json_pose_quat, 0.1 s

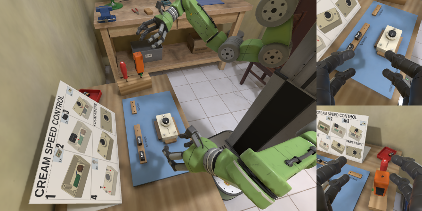R 482 -459 307, 89 18 -43, 21 -98 0, 74, tips 18 -45 146, 18 45 147, -18 45 147, -18 -45 147. L 570 24 189, 18 -69 -70, -97 -25 0, 50, tips 18 33 146, 18 -33 146, -18 -33 146, -18 33 146. Base. Camera 708 200 655, -25 -59 -77, -91 41 -2
{"right": {"position": [0.482, -0.459, 0.307], "rotation": [0.054, -0.840, -0.088, -0.533], "gripper": 0.074, "thumb": [0.018, -0.045, 0.146], "index": [0.018, 0.045, 0.147], "middle": [-0.018, 0.045, 0.147], "ring": [-0.018, -0.045, 0.147]}, "left": {"position": [0.570, 0.024, 0.189], "rotation": [0.235, 0.731, -0.563, 0.304], "gripper": 0.050, "thumb": [0.018, 0.033, 0.146], "index": [0.018, -0.033, 0.146], "middle": [-0.018, -0.033, 0.146], "ring": [-0.018, 0.033, 0.146]}, "base": [0.000, 0.000, 0.000]}

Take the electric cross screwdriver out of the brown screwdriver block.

{"right": {"position": [0.483, -0.463, 0.305], "rotation": [0.056, -0.840, -0.087, -0.533], "ring": [-0.018, -0.046, 0.147]}, "left": {"position": [0.571, 0.021, 0.188], "rotation": [0.235, 0.732, -0.564, 0.303], "index": [0.018, -0.032, 0.146]}, "base": [0.000, 0.001, 0.000]}
